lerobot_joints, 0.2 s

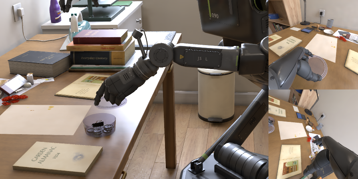R joints 103 49 -60 103 70 -98 47, 547 -236 1038, 0 0 -100, 100 0 0, 96, tips 15 -12 123, 21 106 124, 4 106 125, -13 107 122, -28 104 102. L joints 74 39 -68 88 64 -44 61, 635 82 814, 0 -61 -79, -100 0 0, 52, tips 16 -1 125, 15 -92 126, 6 -45 63, -10 -43 56, -22 -42 51. Torso joints 180. Camera 1223 1179 1306, -49 -80 -35, -84 54 -6
{"right_j1.pos": 102.9, "right_j2.pos": 48.5, "right_j3.pos": -59.7, "right_j4.pos": 102.7, "right_j5.pos": 69.6, "right_j6.pos": -98.1, "right_j7.pos": 46.9, "right_grip.pos": 100, "right_thumb_x.pos": 14.9, "right_thumb_y.pos": -11.9, "right_thumb_z.pos": 123.1, "right_index_x.pos": 21.1, "right_index_y.pos": 105.6, "right_index_z.pos": 124.2, "right_middle_x.pos": 3.9, "right_middle_y.pos": 106.2, "right_middle_z.pos": 125.3, "right_ring_x.pos": -12.6, "right_ring_y.pos": 106.7, "right_ring_z.pos": 121.6, "right_little_x.pos": -28.2, "right_little_y.pos": 104.3, "right_little_z.pos": 102.2, "left_j1.pos": 74.3, "left_j2.pos": 38.8, "left_j3.pos": -68.1, "left_j4.pos": 88.5, "left_j5.pos": 63.8, "left_j6.pos": -44.2, "left_j7.pos": 60.6, "left_grip.pos": 54, "left_thumb_x.pos": 15.5, "left_thumb_y.pos": -1.3, "left_thumb_z.pos": 125.5, "left_index_x.pos": 15.1, "left_index_y.pos": -91.9, "left_index_z.pos": 126.4, "left_middle_x.pos": 6.1, "left_middle_y.pos": -44.6, "left_middle_z.pos": 62.6, "left_ring_x.pos": -10.0, "left_ring_y.pos": -42.5, "left_ring_z.pos": 55.9, "left_little_x.pos": -21.8, "left_little_y.pos": -41.6, "left_little_z.pos": 50.9, "t1.pos": 180.2}

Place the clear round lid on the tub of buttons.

{"right_j1.pos": 102.9, "right_j2.pos": 48.5, "right_j3.pos": -59.7, "right_j4.pos": 102.7, "right_j5.pos": 69.6, "right_j6.pos": -98.1, "right_j7.pos": 46.9, "right_grip.pos": 100, "right_thumb_x.pos": 14.9, "right_thumb_y.pos": -11.9, "right_thumb_z.pos": 123.1, "right_index_x.pos": 21.1, "right_index_y.pos": 105.6, "right_index_z.pos": 124.2, "right_middle_x.pos": 3.9, "right_middle_y.pos": 106.2, "right_middle_z.pos": 125.3, "right_ring_x.pos": -12.6, "right_ring_y.pos": 106.7, "right_ring_z.pos": 121.6, "right_little_x.pos": -28.2, "right_little_y.pos": 104.3, "right_little_z.pos": 102.2, "left_j1.pos": 75.8, "left_j2.pos": 38.0, "left_j3.pos": -67.1, "left_j4.pos": 81.2, "left_j5.pos": 70.9, "left_j6.pos": -43.6, "left_j7.pos": 51.5, "left_grip.pos": 38, "left_thumb_x.pos": 15.4, "left_thumb_y.pos": -9.7, "left_thumb_z.pos": 126.2, "left_index_x.pos": 15.2, "left_index_y.pos": -83.7, "left_index_z.pos": 127.1, "left_middle_x.pos": 6.1, "left_middle_y.pos": -44.7, "left_middle_z.pos": 62.6, "left_ring_x.pos": -10.1, "left_ring_y.pos": -42.8, "left_ring_z.pos": 55.6, "left_little_x.pos": -21.4, "left_little_y.pos": -41.6, "left_little_z.pos": 50.9, "t1.pos": 180.2}
